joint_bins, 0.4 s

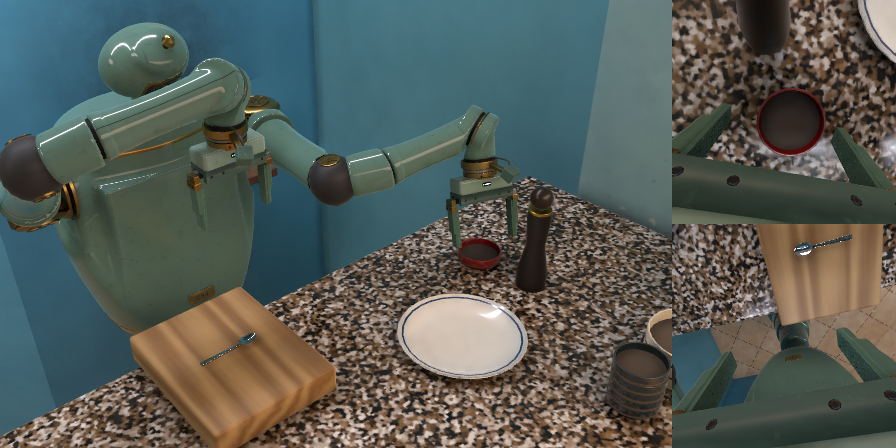R joints 125 14 -87 89 -100 125 -144, 348 -15 236, 0 0 -100, 0 -100 0, 110. L joints 90 -12 80 88 64 127 43, 492 449 55, 29 -11 -95, -34 -94 0, 110. Torso joints 656. Camera 1272 -523 851, -67 52 -53, 63 78 -3

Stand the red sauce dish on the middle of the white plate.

128 128 128 129 128 128 129 255 125 123 129 134 131 125 129 255 129
